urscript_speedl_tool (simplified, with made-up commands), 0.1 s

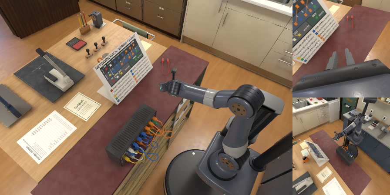R 120 926 752, -15 71 69, 97 -3 24, 26. Base. Camera 2005, 0 82 58, 100 0 0

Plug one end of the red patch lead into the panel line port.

speedl(in_tool([0.083, 0.073, 0.143, -0.17, -0.05, 0.15]), a=5)
rq_move(190)
set_base([0.000, 0.000, 0.00])
